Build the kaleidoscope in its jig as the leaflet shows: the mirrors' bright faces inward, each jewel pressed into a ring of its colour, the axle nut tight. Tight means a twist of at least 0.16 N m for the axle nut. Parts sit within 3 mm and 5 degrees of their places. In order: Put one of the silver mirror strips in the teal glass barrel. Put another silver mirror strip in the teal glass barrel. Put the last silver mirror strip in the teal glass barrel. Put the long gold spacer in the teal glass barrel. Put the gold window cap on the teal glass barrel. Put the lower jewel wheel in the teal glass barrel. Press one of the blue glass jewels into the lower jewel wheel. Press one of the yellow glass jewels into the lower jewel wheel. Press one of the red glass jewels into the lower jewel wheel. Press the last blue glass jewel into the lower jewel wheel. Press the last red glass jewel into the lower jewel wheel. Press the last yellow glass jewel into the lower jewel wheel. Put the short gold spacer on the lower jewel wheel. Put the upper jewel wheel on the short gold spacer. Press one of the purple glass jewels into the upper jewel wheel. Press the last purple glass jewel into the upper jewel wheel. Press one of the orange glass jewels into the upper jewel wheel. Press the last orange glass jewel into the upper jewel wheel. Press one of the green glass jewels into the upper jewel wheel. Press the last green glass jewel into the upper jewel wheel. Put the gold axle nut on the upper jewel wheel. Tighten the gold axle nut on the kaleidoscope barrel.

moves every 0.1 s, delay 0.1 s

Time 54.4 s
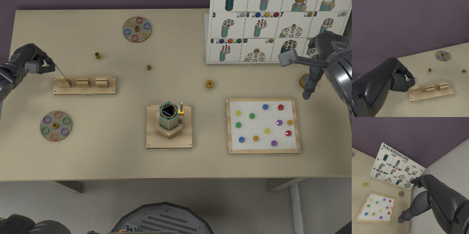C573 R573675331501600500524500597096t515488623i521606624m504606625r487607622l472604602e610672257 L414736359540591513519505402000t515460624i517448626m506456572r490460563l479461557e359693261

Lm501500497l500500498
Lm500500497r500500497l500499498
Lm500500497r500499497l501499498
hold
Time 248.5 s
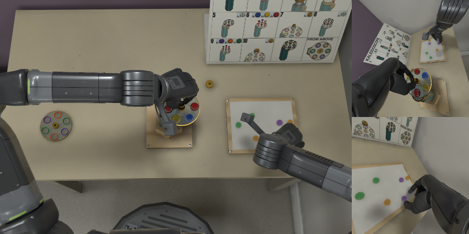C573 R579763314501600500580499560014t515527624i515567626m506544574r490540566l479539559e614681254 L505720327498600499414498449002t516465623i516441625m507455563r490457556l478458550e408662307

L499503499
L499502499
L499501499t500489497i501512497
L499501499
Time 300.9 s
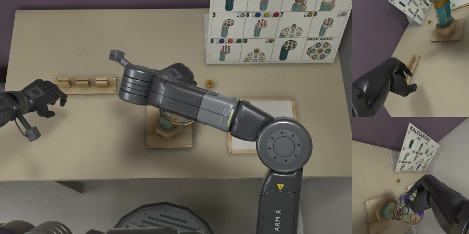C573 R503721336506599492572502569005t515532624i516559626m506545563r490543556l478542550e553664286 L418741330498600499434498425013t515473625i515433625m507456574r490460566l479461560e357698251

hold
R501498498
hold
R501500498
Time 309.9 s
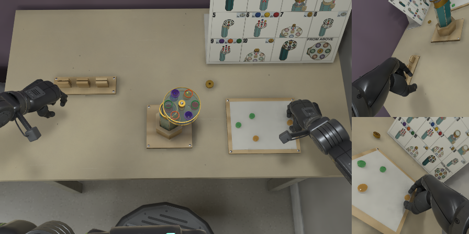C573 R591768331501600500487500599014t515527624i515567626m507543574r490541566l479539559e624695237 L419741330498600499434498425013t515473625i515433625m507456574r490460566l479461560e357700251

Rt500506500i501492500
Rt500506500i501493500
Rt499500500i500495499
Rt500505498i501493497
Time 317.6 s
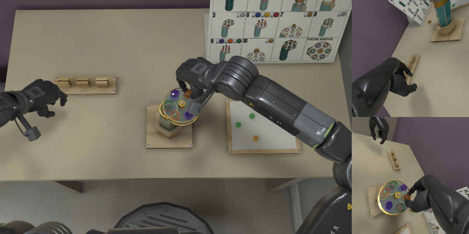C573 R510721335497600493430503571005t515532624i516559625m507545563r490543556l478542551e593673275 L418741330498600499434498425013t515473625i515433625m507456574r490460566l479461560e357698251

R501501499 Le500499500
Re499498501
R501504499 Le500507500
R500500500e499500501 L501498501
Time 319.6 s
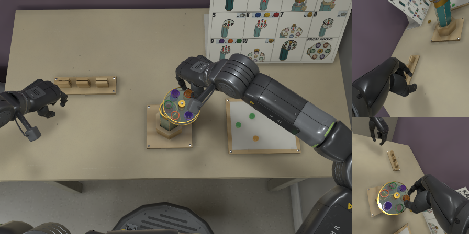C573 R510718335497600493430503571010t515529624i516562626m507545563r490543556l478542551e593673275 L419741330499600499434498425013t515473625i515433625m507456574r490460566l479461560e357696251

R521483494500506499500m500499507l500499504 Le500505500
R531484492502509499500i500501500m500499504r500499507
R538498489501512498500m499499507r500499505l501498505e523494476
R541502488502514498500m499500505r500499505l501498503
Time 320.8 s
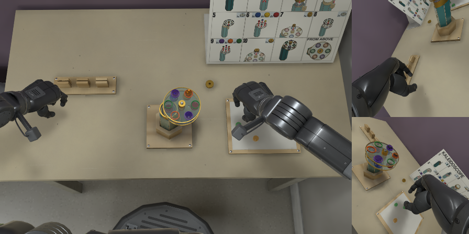C573 R546730325500600498460502591014t515526624i515568626m506543574r490540566l479539560e615675251 L418741330499600499434498425013t515473625i515433625m507456574r490460566l479461560e357697251

R527531487501506499500
R526532488501506500500
R525532489501506500500e509514481
R523534490500505499500 Le500498501
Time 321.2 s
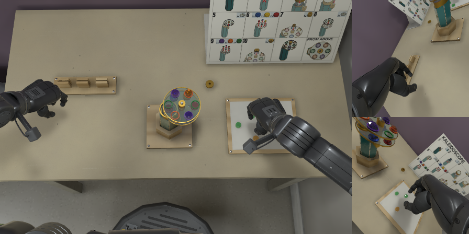C573 R559745320500600499469501595014t515526624i515568626m506543574r490540566l479539560e622684240 L419741330499600499434498425013t515473625i515433625m507456574r490460566l479461560e357696251

R519534491500504499500e505513489
R512536494500503499500
R505527498
R501523499
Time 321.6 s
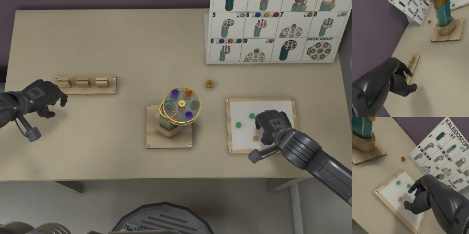C573 R564757317501600500473501596014t515526624i515568626m506543574r490540566l479539560e623688237 L419741330498600499434498425013t515473625i515433625m507456574r490460566l479461560e357696251

R500516500
R501508500
hold
hold
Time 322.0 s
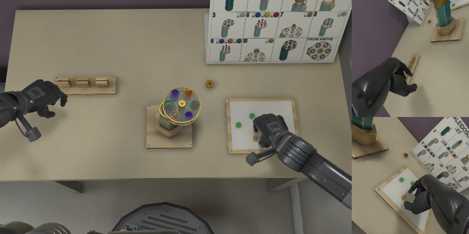C573 R564763317501600500473501596014t515526624i515568626m506543574r490540566l479539560e623692238 L419741330498600499434498425013t515473625i515433625m507456574r490460566l479461560e357696251

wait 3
R500500500
hold
hold
R500499500
hold
hold
R500501500
R499503500
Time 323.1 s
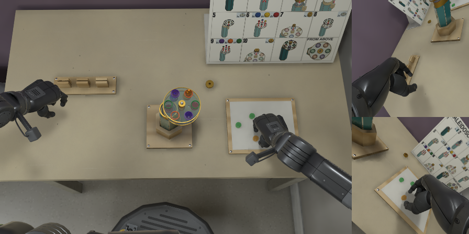C573 R564763317501600500473501596014t515526624i515568626m506543574r490540566l479539560e623692239 L419741330498600499434498425013t515473625i515433625m507456574r490460566l479461560e357696251

R499505500
R499506500
R499506500
R500505499
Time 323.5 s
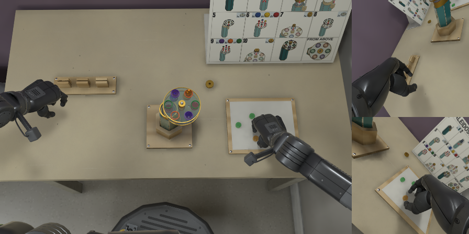C573 R563766318501600500473501596014t515526624i515568626m506543574r490540566l479539560e623693240 L419741330498600499434498425013t515473625i515433625m507456574r490460566l479461560e357696251

R500504499
R501503499
R500502500
R501501500
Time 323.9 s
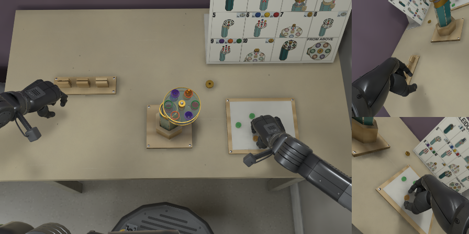C573 R563767318501600500473501596014t515526624i515568626m506543574r490540566l479539560e623694240 L419741330498600499434498425013t515473625i515433625m507456574r490460566l479461560e357696251

R500501500
R501501499
hold
R501501499
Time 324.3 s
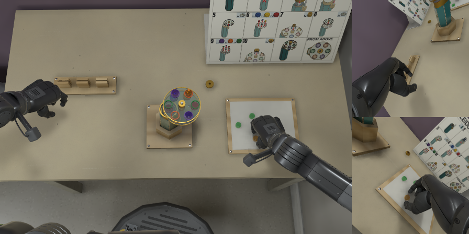C573 R563768318501600500473501596014t515526624i515568626m506543574r490540566l479539560e622694240 L419741330498600499434498425013t515473625i515433625m507456574r490460566l479461560e357696251

hold
R500499500
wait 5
Rt501501500i500497500
Rt500505500i500494500
Ri500494500
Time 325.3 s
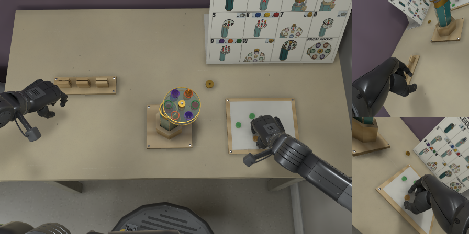C573 R563768318501600500473501596014t515526624i515567626m506543574r490540566l479539560e622694240 L419741330498600499434498425013t515473625i515433625m507456574r490460566l479461560e357696251

Rt500504500i500493499
Rt500504500i500493500
Rt500499500i500497500
Rt501505498i501495498m500500499r500500499l500500499
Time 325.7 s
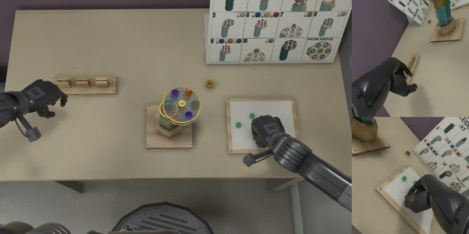C573 R563768318501600500473501596007t515530624i515560626m506543574r490540566l479539560e622694240 L419741330498600499434498425013t515473625i515433625m507456574r490460566l479461560e357696251

Rt501510497i502491496m500500497r500500497l500500497
Rt502514496i502489496l501500497
Rm500500497r500500497
Rm500500497r500500497l501501498
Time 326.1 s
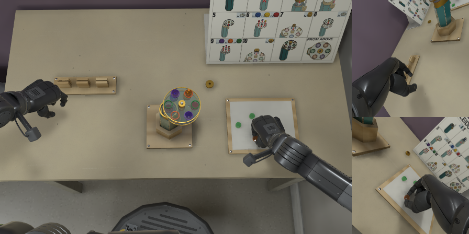C573 R563768318501600500473501596005t515531624i516558625m506543572r490540564l479539557e622694240 L419741330498600499434498425013t515473625i515433625m507456574r490460566l479461560e357696251

Ri501489496m500500497l501501498
Rm500500497r500500497l500500498
Ri502489496m500500497r500500497l500500498
hold
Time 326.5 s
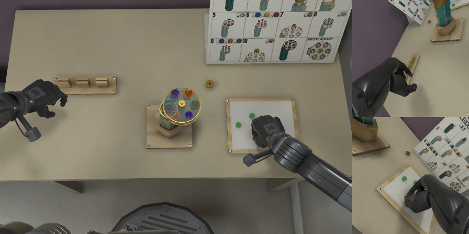C573 R563768318501600500473501596005t515531624i516558625m506544569r490540561l479540555e622694240 L419741330498600499434498425013t515473625i515433625m507456574r490460566l479461560e357696251

Rm500500497r500501497l500501498
hold
Rm500500497l500501498
hold
Rm500501498r499501499l500501499
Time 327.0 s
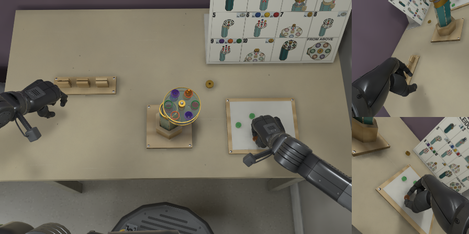C573 R563768318501600500473501596005t515531624i516558625m506544564r490541557l479541551e622694240 L419741330498600499434498425013t515473625i515433625m507456574r490460566l479461560e357696251

hold
R501500499
Rt502513496r500501499
hold
hold
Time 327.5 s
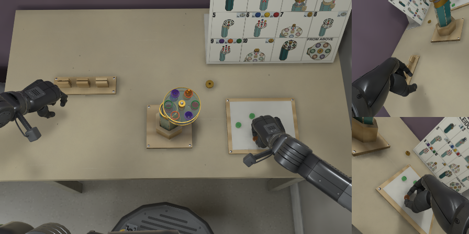C573 R563768318501600500473501596005t515531624i516558625m506545563r490542556l478542551e622694240 L419741330498600499434498425013t515473625i515433625m507456574r490460566l479461560e357696251

R500496500
R500491500
R500486500
R500483500t500503500i501496499
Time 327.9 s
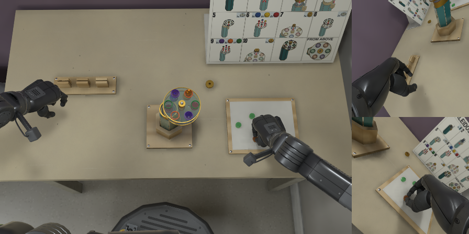C573 R563766318501600500473501596000t516539622i517552623m506545563r490543556l478542551e623693240 L419741330498600499434498425013t515473625i515433625m507456574r490460566l479461560e357696251

R497475501500497500500t499498501i500500501m500500502r500500501l500499501
R493469501500495500500t499500501i500498500r500500502
R502507499500501500500t499498502i499502502m500499511r500498510l501497509
Rt499500502i499501502l501498508
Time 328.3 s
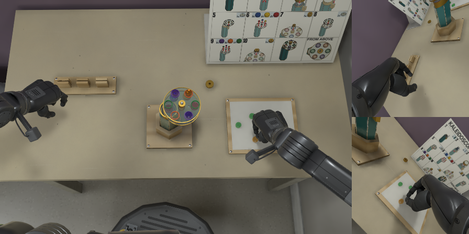C573 R562758318502600500471500596000t516538623i517552624m506544567r490542559l478540553e623690239 L418741330499600499434499425013t515473625i515433625m507456574r490460566l479461560e357696251

Rt500501501i500500501
Rt500504500i500497500
Rt500505500
Rt500497500i499506500
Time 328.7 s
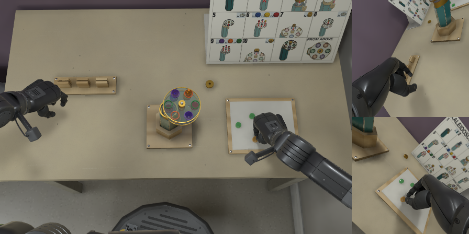C573 R563762318501600500472501596000t515539624i516553626m506544574r490540566l479539560e623692239 L419741330498600499434498425013t515473625i515433625m507456574r490460566l479461560e357696251

R501501498t500490500i498514501
R501502498t500487500i499515500
R501503498i499510499
R500503499i500504499
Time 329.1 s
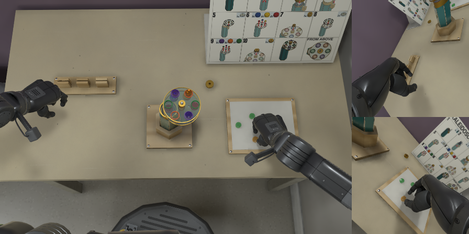C573 R563763317502600500473501596010t515530625i515565626m506544574r490541566l479539560e623692239 L419741330498600499434498425013t515473625i515433625m507456574r490460566l479461560e357696251

R500503499
R500502500
R501501500
hold
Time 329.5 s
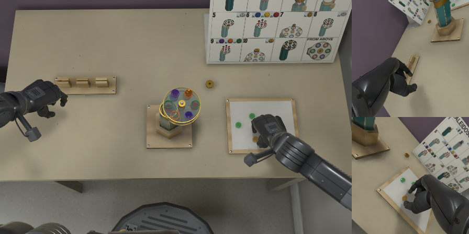C573 R563764317502600499473501596014t515527625i515567625m506544574r490541566l479539560e623693239 L419741330498600499434498425013t515473625i515433625m507456574r490460566l479461560e357696251

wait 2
R500501499
R500504499
R501505499
R501505500
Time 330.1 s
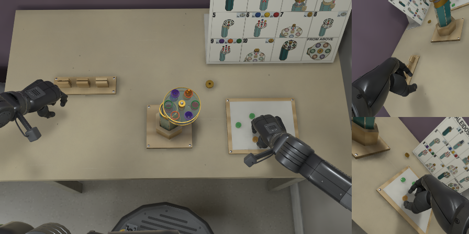C573 R563765317502600500472501596014t515527625i515567625m506544574r490541566l479539560e623693239 L419741330498600499434498425013t515473625i515433625m507456574r490460566l479461560e357696251

R501504500
R500504500
hold
R500501499
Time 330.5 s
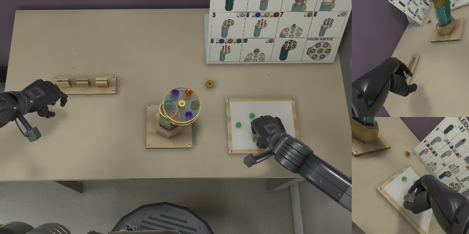C573 R563767317502600499473501596014t515527625i515567625m506544574r490541566l479539560e623694239 L419741330498600499434498425013t515473625i515433625m507456574r490460566l479461560e357696251

hold
R501501500
R501501500
R500501500
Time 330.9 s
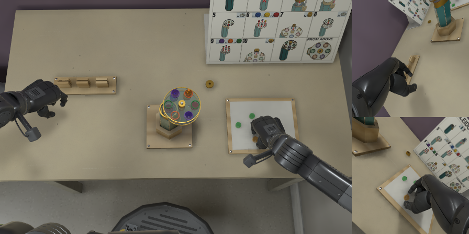C573 R563768317502600500473501596014t515527625i515567625m506544574r490541566l479539560e623694239 L419741330498600499434498425013t515473625i515433625m507456574r490460566l479461560e357696251

R500501499
hold
R501501499
hold
R501499500
hold
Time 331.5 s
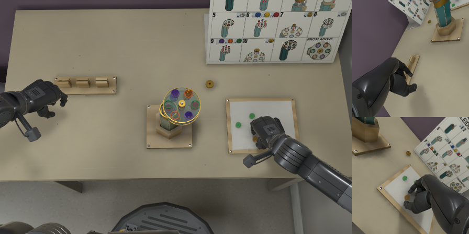C573 R563768317501600500473501596014t515527625i515567625m506544574r490541566l479539560e623695239 L419741330498600499434498425013t515473625i515433625m507456574r490460566l479461560e357696251

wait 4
Rt500504500i500498500
Rt500506500i500495500
Rt500506500
Rt500506500i500495500
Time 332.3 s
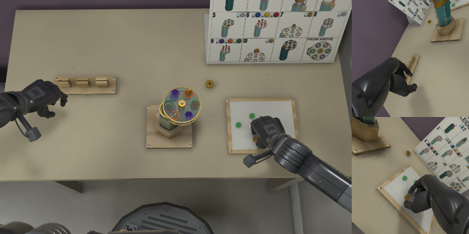C573 R563768317502600500473501596010t515529625i515565625m506544574r490541566l479539560e623695239 L419741330498600499434498425013t515473625i515433625m507456574r490460566l479461560e357696251

Rt500505500i501495500
Rt500502499i500498499
R500500499t500506498i501493498m500500499r500500499l500500499
Rt501511496i502489496m500500497r500500497l500500497
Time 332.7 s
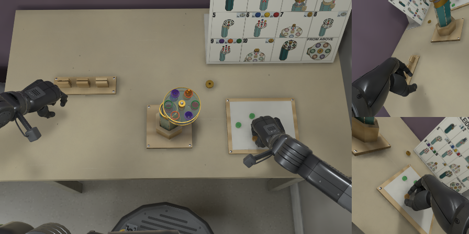C573 R563768317502600500473501596005t515533625i516562626m506544574r490541566l479539560e623695239 L419741330498600499434498425013t515473625i515433625m507456574r490460566l479461560e357696251

Rt501513495i502488496l501500497
Rt502514496i502487496m500500497r500500497
Rt501513496m500500497r500500497l501501497
Rm500500497
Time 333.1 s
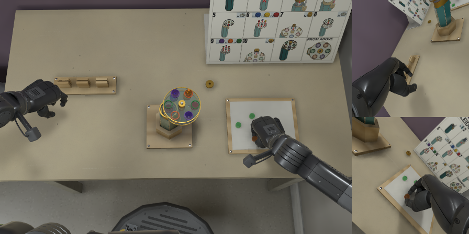C573 R563768317502600500473501596004t515534624i516561625m506544571r490540563l479539557e623695239 L419741330498600499434498425013t515473625i515433625m507456574r490460566l479461560e357696251

Rm500500497r500500497
Rm500500497r500501497l500500498
hold
Rt502513496m500500497r500501497l500500498
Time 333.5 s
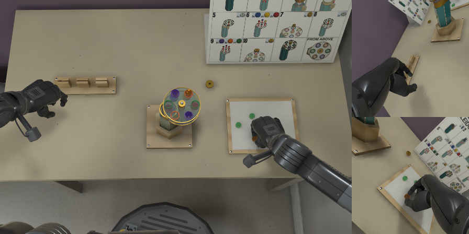C573 R563768317502600500473501596004t515534624i516561625m507544567r490541559l479540554e623695239 L419741330498600499434498425013t515473625i515433625m507456574r490460566l479461560e357696251

hold
Rm500500497r500501498l500501499
R501496500
R501493500
R500488500m500501499r499501499l500501499
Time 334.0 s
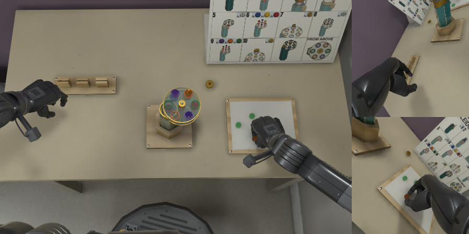C573 R563768317502600499473501596004t515534624i516561625m507544564r490542557l479541552e623695239 L419741330498600499434498425013t515473625i515433625m507456574r490460566l479461560e357696251

R500483499
R498475499500498500500
R495469500501496500500
R490465501501494500500
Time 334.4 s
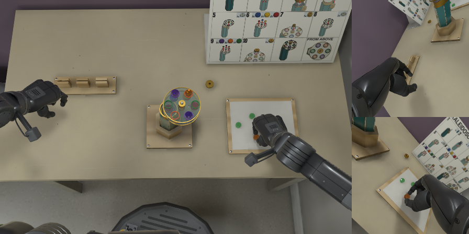C573 R563761317502600500472501596004t515534624i516561625m507545563r490543556l478542551e623692238 L419741330498600499434498425013t515473625i515433625m507456574r490460566l479461560e357696251

R488466501500493499500
R487467502500492499500
R486468501501492500500
R483469501501493500500e496484507
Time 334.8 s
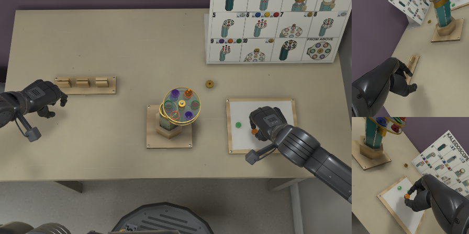C573 R557745317503600501461500592004t515534624i516561625m507545563r489543556l478542551e622685239 L419741330498600499434498425013t515473625i515433625m507456574r490460566l479461560e357696251

R481470501501493499500
R479471501500492499500
R478471501501492500500
R478472501501492500500
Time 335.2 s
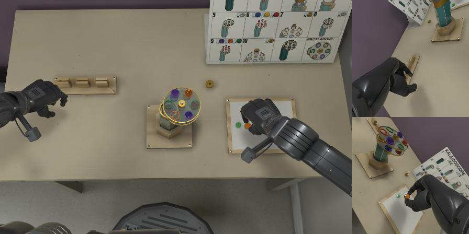C573 R550735318503600503453499588004t515534624i516561625m507545563r489543556l478542551e620680243 L419741330498600499434498425013t515473625i515433625m507456574r490460566l479461560e357697251

R478473502501492500500
R478473502500493500500
R478473502500493500500
R477473501501493499500e488483513
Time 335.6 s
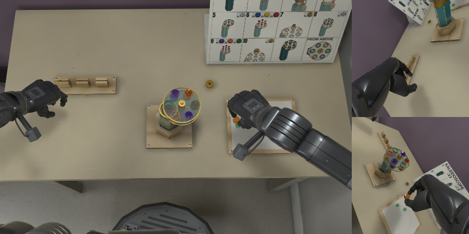C573 R541723318503600504443499582004t515534624i516561625m507545563r489543556l478542551e616675248 L419741330498600499434498425013t515473625i515433625m507456574r490460566l479461560e357697251

R477475501501493500500
R475480501501493500500
R473484501501493500500
R471489501501494500500
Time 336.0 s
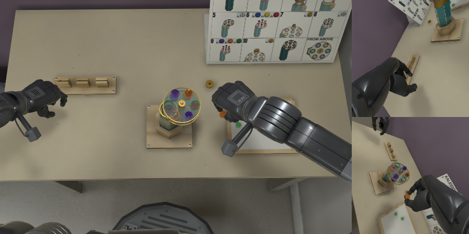C573 R530713319503600505435498576004t515534624i516561625m507545563r489543556l478542551e611669254 L418741330498600499434498425013t515473625i515433625m507456574r490460566l479461560e357697251

R469493500501495500500
R467497500500495500500e480489519
R466500499500495500500
R467502500501496500500
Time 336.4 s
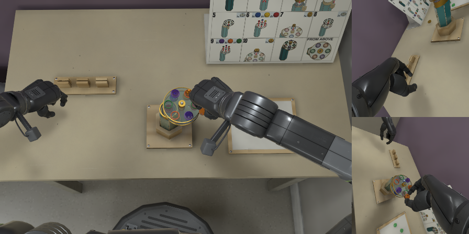C573 R515710319504600506428498569004t515534624i516561625m507545563r489543556l478542551e601664264 L418741330498600499434498425013t515473625i515433625m507456574r490460566l479461560e357696251

R467504500501496500500
R476506500501497500500
R487511500
R496514499
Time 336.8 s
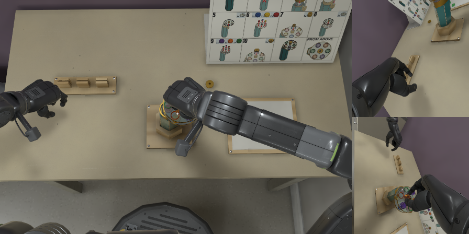C573 R503713319504600507425498566004t515534624i516561625m507545563r489543556l478542551e594664270 L418742330499600499434498425013t515473625i515433625m507456574r490460566l479461560e357696251

R499512499
R501507499
R501502499500499500500
hold
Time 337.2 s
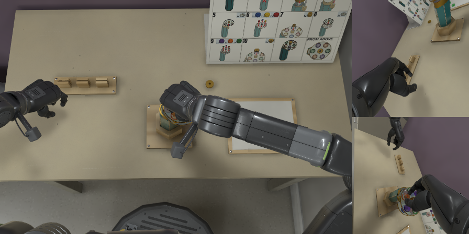C573 R502717319504600507425498566004t515534624i516561625m507545563r489543556l478542551e593665271 L419741330498600499434498425013t515473625i515433625m507456574r490460566l479461560e357696251

hold
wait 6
R501501500
R500503501
R499505501
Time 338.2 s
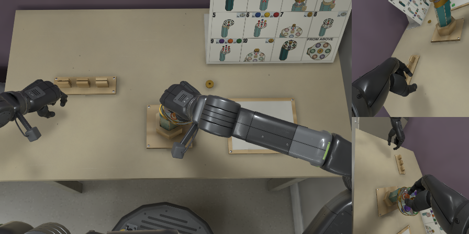C573 R502718319504600507424498565004t515534624i516561625m507545563r489543556l478542551e593666271 L418741330498600499434498425013t515473625i515433625m507456574r490460566l479461560e357696251

R499504501
R500502500
R501501500
R501501499
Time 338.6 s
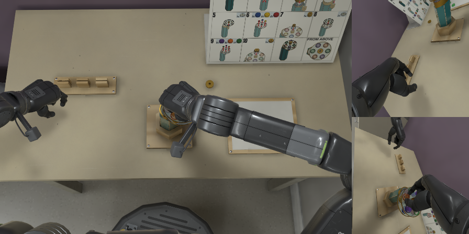C573 R502719320504600507424498565004t515534624i516561625m507545563r489543556l478542551e593667272 L418741330499600499434498425013t515473625i515433625m507456574r490460566l479461560e357696251

hold
R501500499
R501501499
hold
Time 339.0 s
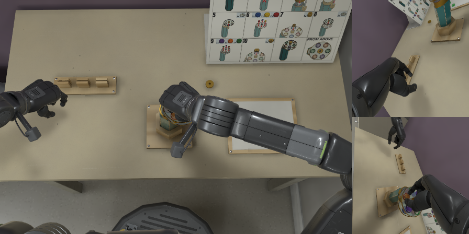C573 R502720320504600507424498565004t515534624i516561625m507545563r489543556l478542551e593667272 L418741330499600499434498425013t515473625i515433625m507456574r490460566l479461560e357696251

R501500499
R501500499t503513496
R501501499
R501501499
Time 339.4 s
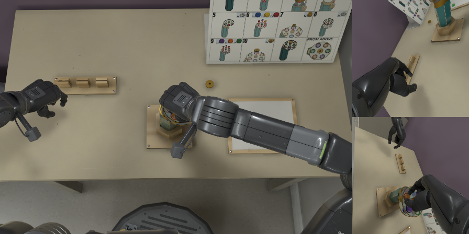C573 R502721320504600507424498565004t516534624i516561625m507545563r489543556l478542551e593667272 L418741330498600499434498425013t515473625i515433625m507456574r490460566l479461560e357696251

R501501499
R501501499
R500501499
R500501499
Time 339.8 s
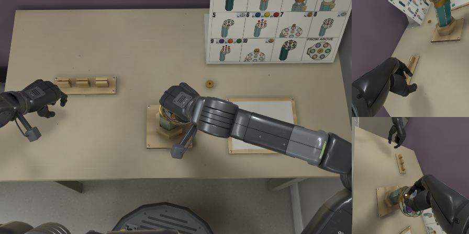C573 R502721320504600507424498565004t517534624i516561625m507545563r489543556l478542551e593668272 L418741330498600499434498425013t515473625i515433625m507456574r490460566l479461560e357696251

R501502499
hold
R501499499
hold
